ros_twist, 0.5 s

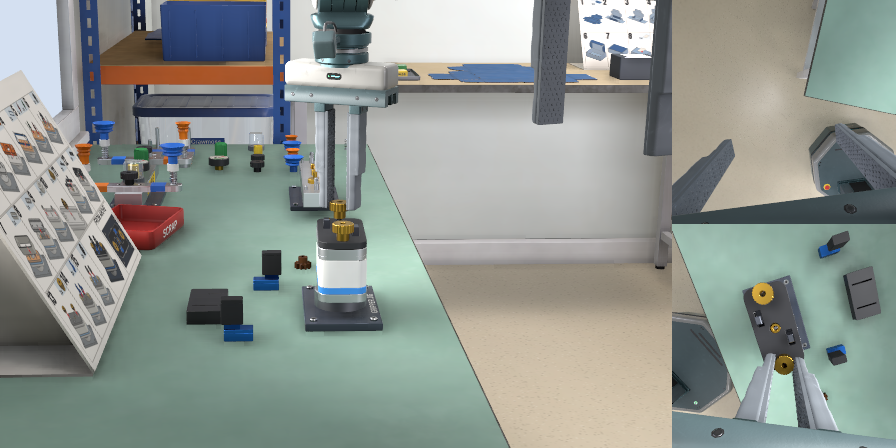R 605 -120 131, 0 0 -100, 70 -71 0, 23. L 622 403 307, 0 0 -100, 0 -100 0, 128. Base. Camera 1124 1062 439, -39 -89 -26, -92 40 1

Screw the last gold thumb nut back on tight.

right_twist: {linear: {x: 0.001, y: -0.001, z: 0.000}, angular: {x: 0.00, y: 0.01, z: -1.64}}
right_gripper: {position: 0.017}
left_twist: {linear: {x: 0.000, y: 0.000, z: 0.000}, angular: {x: 0.00, y: 0.00, z: 0.00}}
left_gripper: {position: 0.128}
cmd_vel: {linear: {x: 0.000, y: 0.000}, angular: {z: 0.000}}
